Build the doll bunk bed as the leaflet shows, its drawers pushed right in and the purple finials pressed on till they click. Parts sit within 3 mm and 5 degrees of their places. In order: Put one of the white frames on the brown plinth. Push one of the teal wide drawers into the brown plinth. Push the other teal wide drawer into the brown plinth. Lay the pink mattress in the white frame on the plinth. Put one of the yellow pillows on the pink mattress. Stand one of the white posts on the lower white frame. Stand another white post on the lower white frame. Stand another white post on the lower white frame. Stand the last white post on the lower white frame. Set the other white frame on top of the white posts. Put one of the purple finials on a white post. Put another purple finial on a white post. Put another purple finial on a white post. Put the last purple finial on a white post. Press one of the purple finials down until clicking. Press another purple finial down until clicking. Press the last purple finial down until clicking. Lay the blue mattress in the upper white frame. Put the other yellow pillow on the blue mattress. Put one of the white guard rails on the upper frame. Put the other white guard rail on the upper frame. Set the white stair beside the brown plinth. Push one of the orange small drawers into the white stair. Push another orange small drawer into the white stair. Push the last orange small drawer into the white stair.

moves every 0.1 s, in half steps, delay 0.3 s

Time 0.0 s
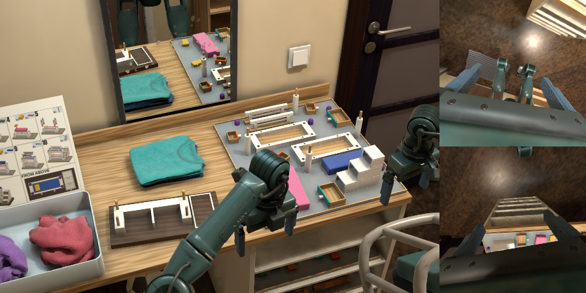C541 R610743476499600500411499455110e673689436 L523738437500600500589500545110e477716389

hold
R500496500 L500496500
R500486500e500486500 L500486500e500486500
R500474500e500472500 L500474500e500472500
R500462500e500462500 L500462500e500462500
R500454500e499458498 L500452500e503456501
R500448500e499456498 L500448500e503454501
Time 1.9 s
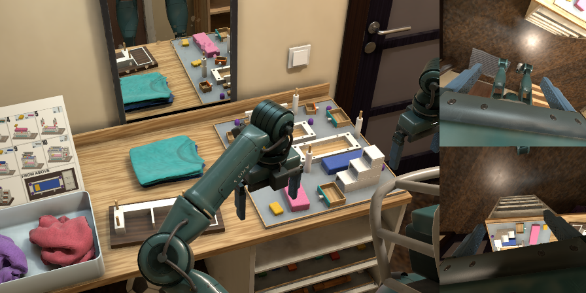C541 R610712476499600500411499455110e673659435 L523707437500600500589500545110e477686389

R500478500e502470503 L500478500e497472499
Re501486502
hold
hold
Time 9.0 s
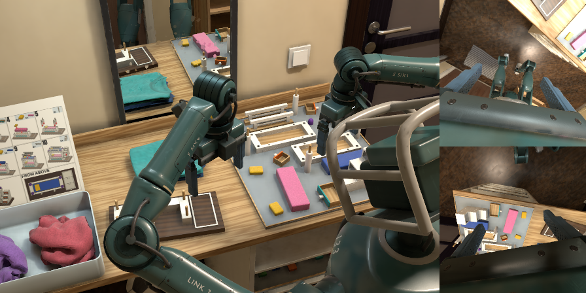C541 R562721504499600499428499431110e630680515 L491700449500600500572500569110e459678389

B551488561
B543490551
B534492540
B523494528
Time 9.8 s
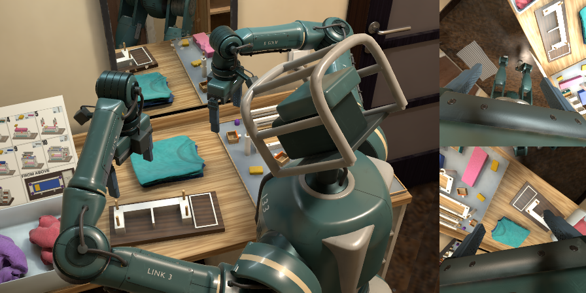C541 R502721526499600499453499412110e570680554 L453700451501600500546500589110e444678384

hold
hold
hold
R503502501500502500460
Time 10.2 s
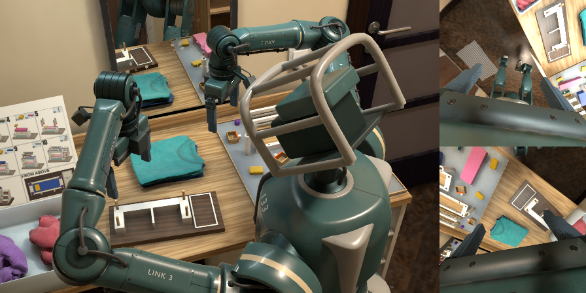C541 R503721525499600499453499411110e570680554 L454700450500600500546500589110e444678384

R510508513500516500460
R521518525500532500460
R533528537500548500460
R537534545500558500460
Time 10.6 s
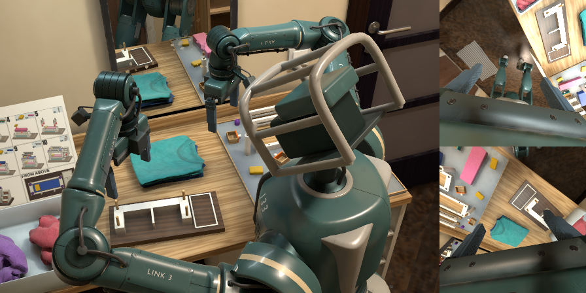C541 R504722526499600499449499414101e572680554 L453700450500600500546500589110e444678384

R541536548500562500460
R541536548500564500464
R541534548500562500500
R541534548500562500500
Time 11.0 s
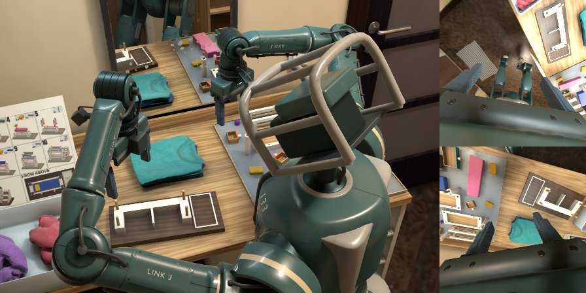C541 R511729535498600499420498441065e582688556 L453700450500600500546500589110e444678384

R539536549502564499500
R539536549502564499500
R539536549500562500500
R541536548500562500500
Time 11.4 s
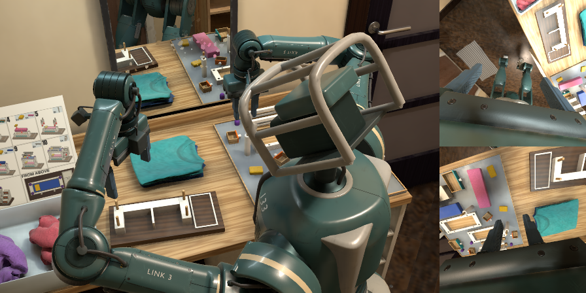C541 R520736545498600500401498484038e593697555 L453700450500600500546500589110e444678384

R541534548500564500500
R539534549500562500500
R540534551500562500500
R542536550502562499500e531528482
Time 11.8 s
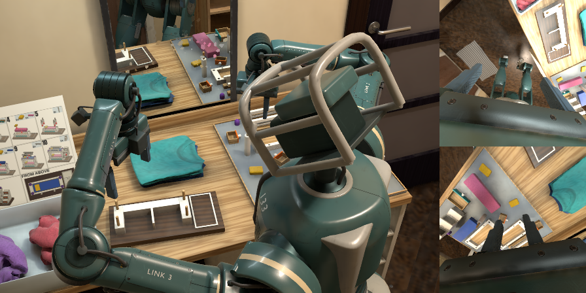C541 R529744556499600501405499531038e602704552 L453700450500600500546500589110e444678384

R541536548502562499500e529528481
R541536548500564500500e527526482
R541534548500564500500e525518483
R541536548500562500500e519520485
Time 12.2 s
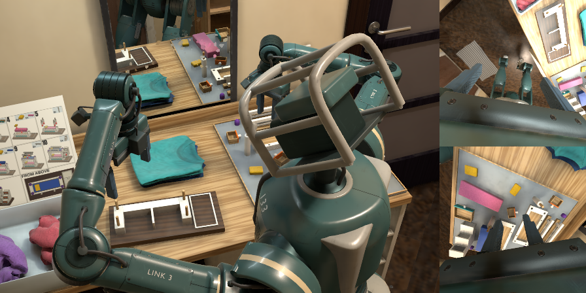C541 R538752566500600501429499571038e609710548 L453700450501600500546500589110e444678384

R539534549500562500500e518512487
R539534549502564499500e515508489
R541536548502562499500e513510490
R539534549500562500500e508506493
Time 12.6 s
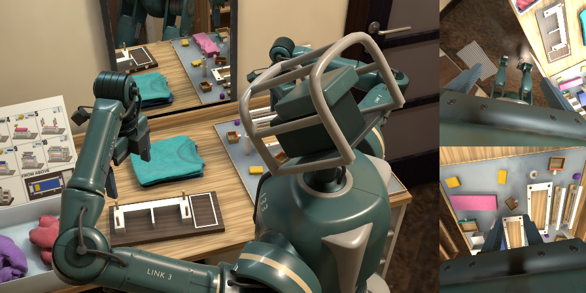C541 R546759577499600501470499595038e613713545 L453700450500600500546500589110e444677384

R541538548500562500500e506506494
R539536549502562499500e504508495
R539534549502562499500
R541534548500564500500
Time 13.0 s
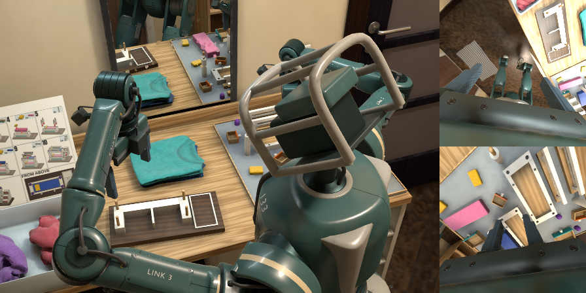C541 R554766586501600500511500599038e615714543 L453700450500600500546500589110e444678384

R541536548500564500500
R539536549502562499500
R539536549502562499500
R540536546500562500500
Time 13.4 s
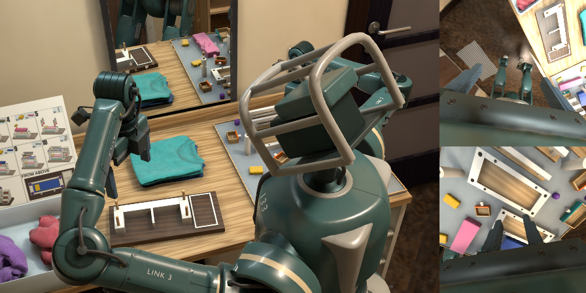C541 R564775598501600500560499580038e615714543 L453700450500600500546500589110e444678384

R538542543501558502500
R531548538503552501500e477476520
R520546523502534499500e477476516
R507538508502514499500e483488514
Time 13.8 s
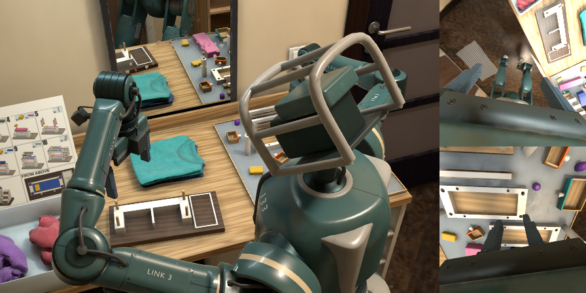C541 R572783608501600499589500545038e612712546 L453700450500600500546500589110e444678384

R501522502500504500500
hold
hold
hold
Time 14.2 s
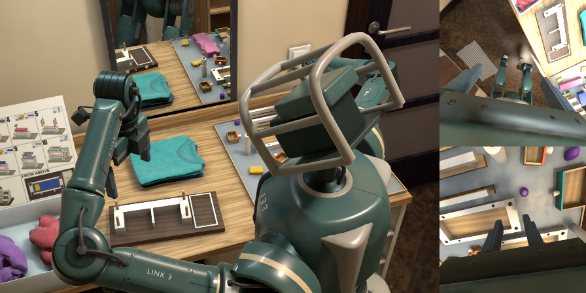C541 R575791611501600500595499530038e608708549 L453700450500600500546500589110e444678384

hold
R500518500
R499536498
R500542500
R500538500
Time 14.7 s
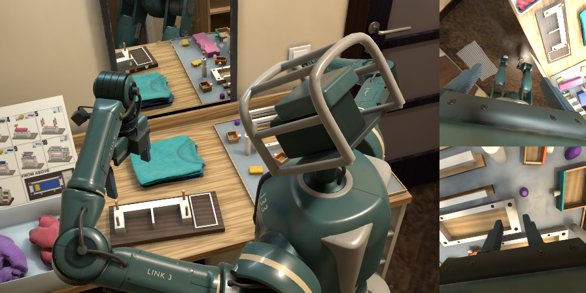C541 R574791611501600500595499530038e607708549 L453700450500600500546500589110e444678384

R500532500
R500524500
R500512500
R500504500
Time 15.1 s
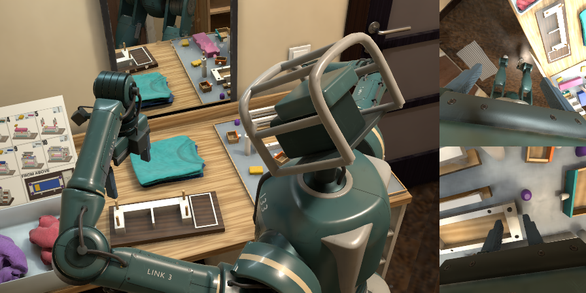C541 R574800611501600499595499530038e602708551 L453700450500600500546500589110e444678384

hold
hold
R500500500502500499472
hold
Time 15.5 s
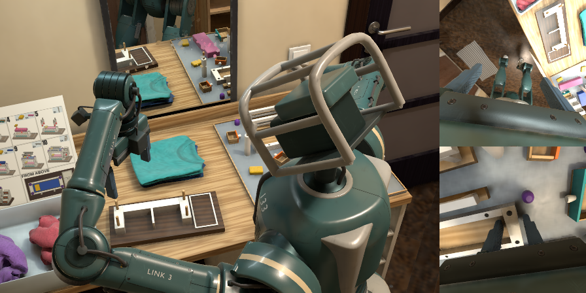C541 R574802611501600499595499530038e601708552 L453700450500600500546500589110e444678384

hold
hold
hold
hold
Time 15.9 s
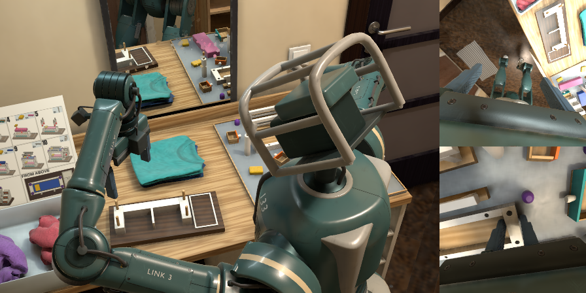C541 R574802611502600500595498530024e601708552 L453700450500600500546500589110e444678384

R500488500
R499464498498500501500
R499448498
R500446500
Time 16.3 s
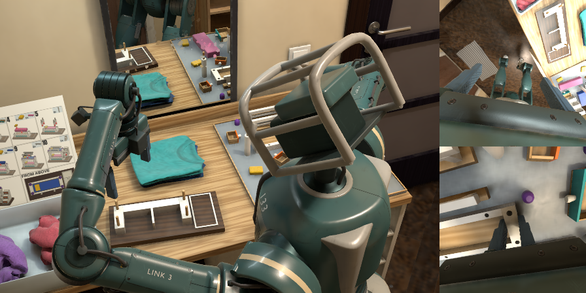C541 R574802611502600500595498530022e602708551 L453700450500600500546500589110e444678384

R501460502
R500480500
hold
R500500500501500502500
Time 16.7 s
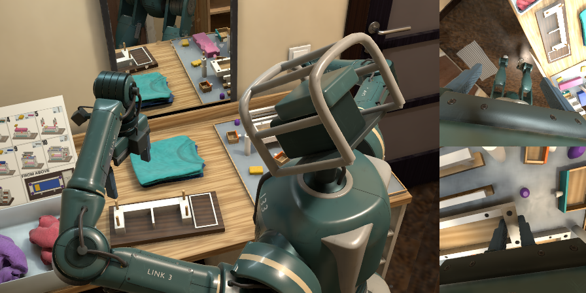C541 R574792611502600500595499530022e607708549 L453700450500600500546500589110e444678384

R500500500
hold
R497480499
R497448499
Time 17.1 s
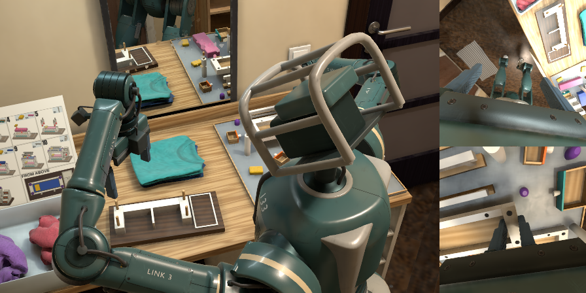C541 R575791611501600500595499530022e608708548 L453700450500600500546500589110e444678384

R495422496
R494412494498502501500
R487410494
R481410490
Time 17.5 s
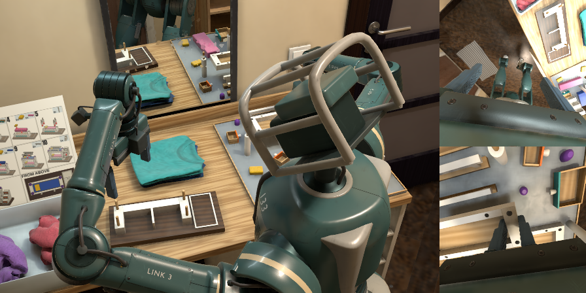C541 R574781610501600500595499530022e611709547 L453700450500600500546500589110e444678384

R470412485500502500500
R458418478
R444432470498502501500
R427450461498502501500
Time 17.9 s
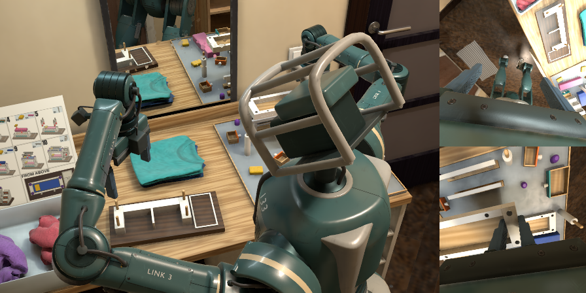C541 R570762608501600500596499529022e612708546 L453700450500600500546500589110e444678384

R417472455500502500500
R410494452500502500500
R408510451498504501500
R408518451
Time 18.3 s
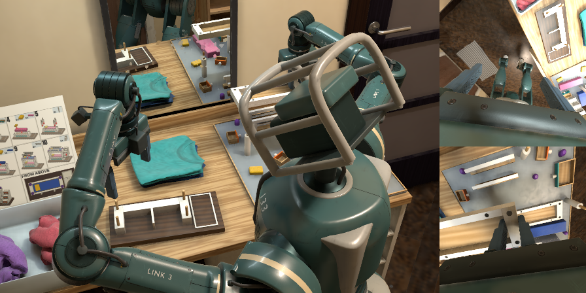C541 R555751600501600501596498528022e609706548 L453700450500600500546500589110e444678384

R408522449
R412524447498502501500
R414524443
R416524438499502503500e452490513
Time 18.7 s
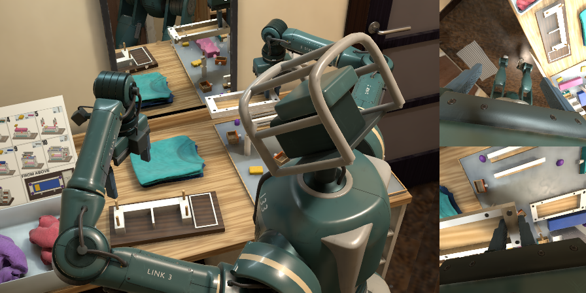C541 R536754590502600500597498526022e601704552 L453700450500600500546500589110e444678384

R422522432501502502500e454488512
R426522427501502502500e451488512
R430522422498502501500
R433520419498502501500
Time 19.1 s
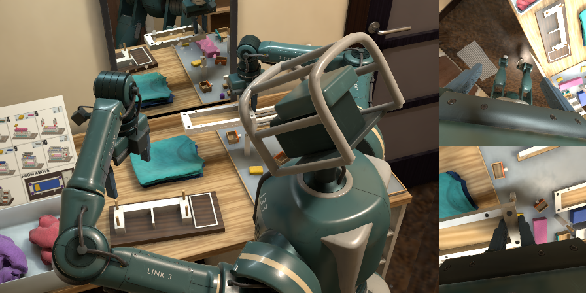C541 R518760576502600500597498524022e590702556 L453700450500600500546500589110e444677384

R435520415499502503500
R438520416499502503500
R439518417498502501500
R436520417498502501500
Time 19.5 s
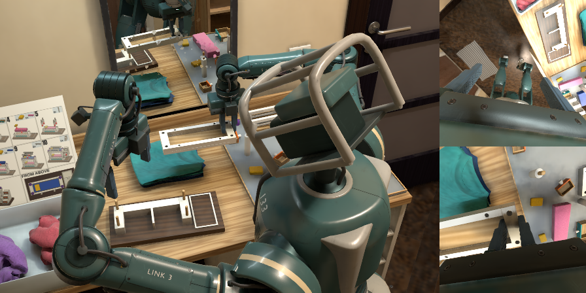C541 R503765559502600500598498522022e578701558 L453700450500600500546500589110e444678384

R435522415498502501500e416494495
R438520416501502502500
R441518416501502502500
R442522415498502501500
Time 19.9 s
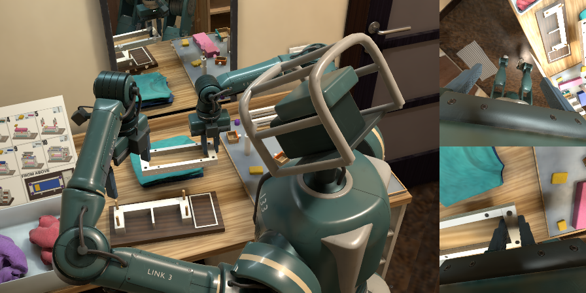C541 R490769541502600500598498520022e562700558 L453700450500600500546500589110e444677384

R447526427498502501500
R458534443499502503500
R476534466499502503500
R490532487
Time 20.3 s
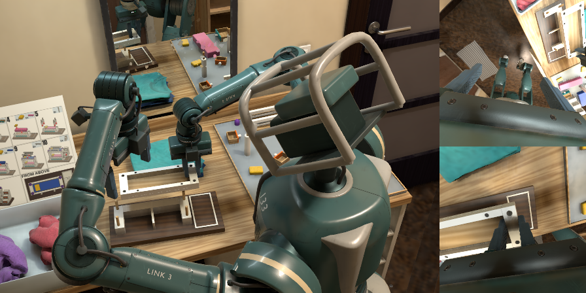C541 R477774523502600500598498518022e544702554 L453700450500600500546500589110e444677384

R496522498
R500510500
hold
hold
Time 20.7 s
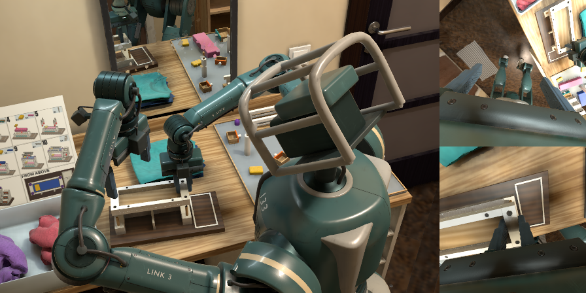C541 R474781519502600500598498517022e539704552 L453700450500600500546500589110e444677384

hold
R500506500
R500516500
R500518500
R500516500
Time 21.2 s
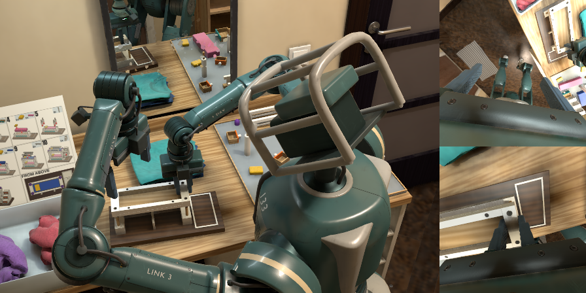C541 R474781519502600500598498517022e539705552 L453700450500600500546500589110e444677384

R500510500
hold
hold
hold
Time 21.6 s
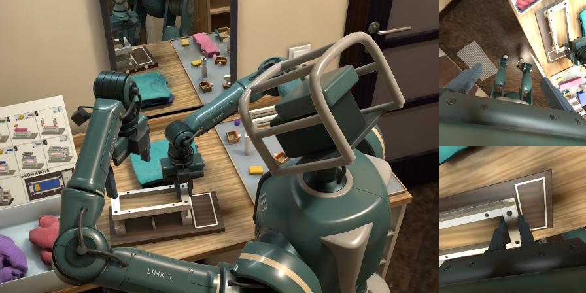C541 R474785519502600500598498518022e538707552 L453700450500600500546500589110e444677384

R500512500e497496499
R500524500e494504497
R500528500
R500526500
R500520500
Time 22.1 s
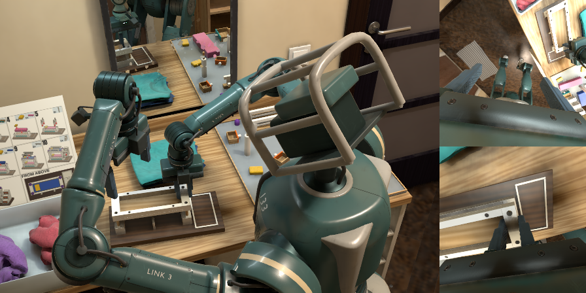C541 R474787519502600500598498518022e537707551 L453700450500600500546500589110e444678384

R498512501
hold
hold
R500500500
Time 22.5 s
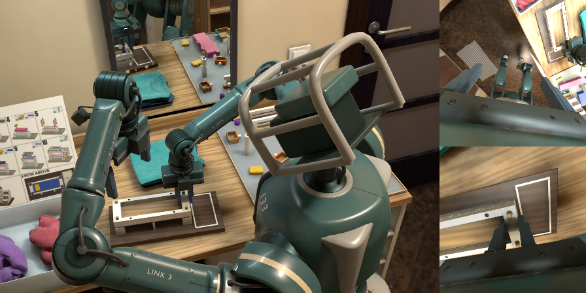C541 R474792519502600500598498518022e537709551 L453700450500600500546500589110e444677384

hold
R500502500500500500514
R500502500500500500509
hold
R500500500
R500496500
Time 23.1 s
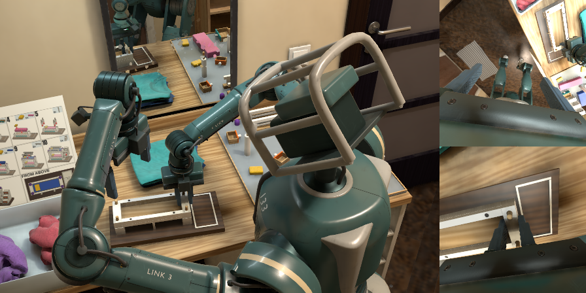C541 R474793519502600500598498518029e537710551 L453700450500600500546500589110e444677384

R500476500
R504454502502502499500
R519440517504510500500
R539442535507518500500
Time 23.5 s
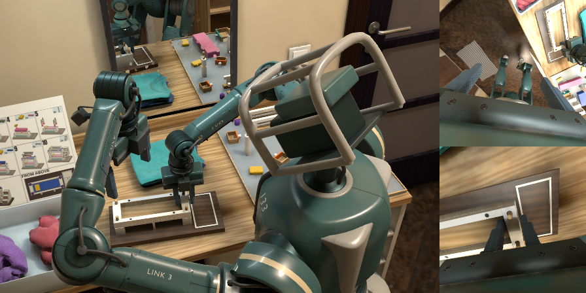C541 R474791519502600500598498518031e537709551 L453700450500600500546500589110e444677384

R559462554508524502500
R573484564510526501500
R580500572511528499500
R581506573511528499500e583494512
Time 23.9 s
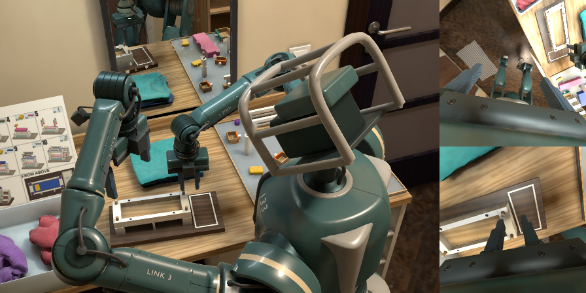C541 R482780526501600505600499506031e547703555 L453700450501600500546500589110e444677384

R584506574511528499500
R583504572511528499500
R584504574510528497500
R584506574511528496500
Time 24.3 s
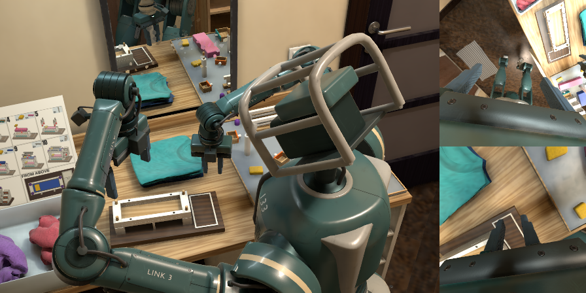C541 R499780542503599512599499485031e566702558 L453700450501600500546500589110e444678384

R583506572510528494500
R583506572509528495500
R584506574510528494500
R584506574510528494500
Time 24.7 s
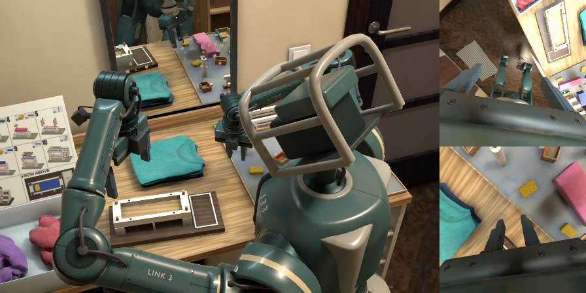C541 R515781556507598518594499467031e581704558 L453700450501600500546500589110e444678384

R584506574510528494500
R586506573510528494500
R586504573510528494500
R586504573508528493500
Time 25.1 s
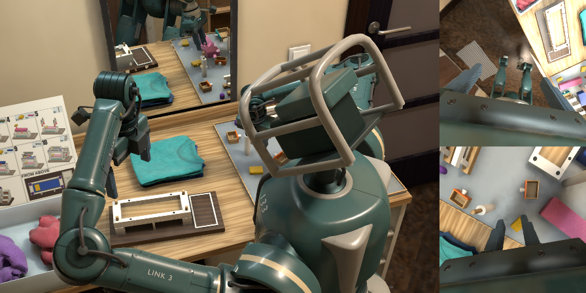C541 R535782574516596522584498445031e599707553 L453700450501600500546500589110e444678384

R585506571507528492500
R582506571508528491500
R582504571509528492500
R585504571507528492500
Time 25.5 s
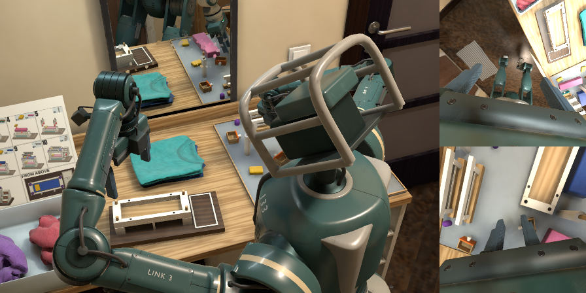C541 R554783590526594523570498429031e606707549 L453700450500600500546500589110e444678384

R585506571507528492500
R584506570507528492500
R584506570506528490500
R583508568506528490500
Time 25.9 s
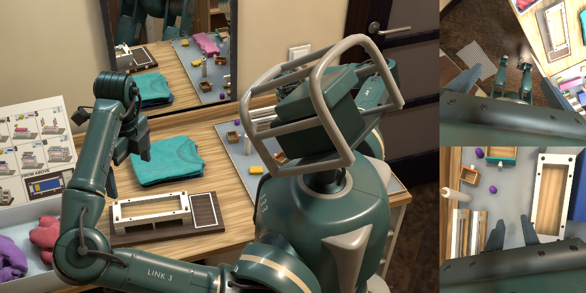C541 R570784603535591522556498417031e608707549 L453700450500600500546500589110e444678384

R574514561506526490500
R564524551504522491500e451502523
R538532531503514494500e455502519
R512534514
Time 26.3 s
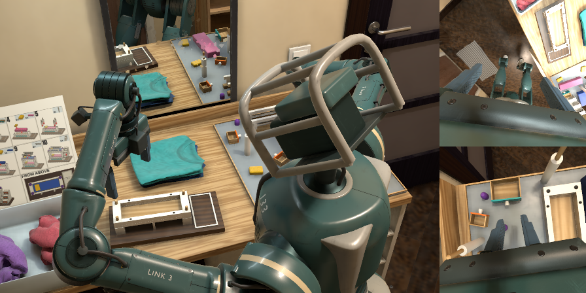C541 R589786618546587517537499407031e604707551 L453700450500600500546500589110e444678384

R499524503
R498508501500500500500
R500500500
hold
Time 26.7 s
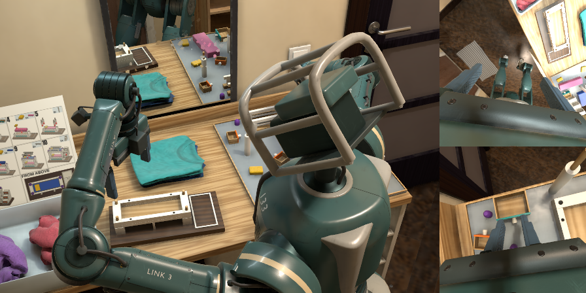C541 R596793624550585514529499404031e594709554 L453700450500600500546500589110e444678384

hold
hold
R500516500
R500532500
R500534500
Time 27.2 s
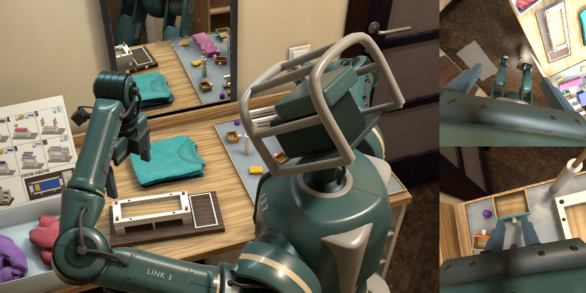C541 R596793624550585514528499404031e594709554 L453700450500600500546500589110e444677384

R500528500
R499524498
R500522500
hold
